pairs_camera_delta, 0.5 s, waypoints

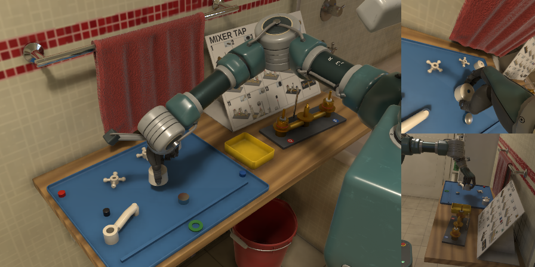R -105 92 966, -1 82 58, -11 -57 81, 40, tips 15 18 124, 24 73 125, 6 72 125, -10 42 56, -22 42 51. Base. Camera 698, 1 -82 -57

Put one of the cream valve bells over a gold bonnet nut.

position x=+104 y=-81 z=+14 rotation rx=+0.0 ry=+0.1 rz=-0.1 grip=-15 thumb thumb_x=+1 thumb_y=+10 thumb_z=-2 index index_x=-1 index_y=-6 index_z=-1 middle middle_x=+0 middle_y=-6 middle_z=-2 ring ring_x=+0 ring_y=+0 ring_z=+0 little little_x=+0 little_y=+0 little_z=+0 | base forward=+0 left=+0 turn_left=+0.0
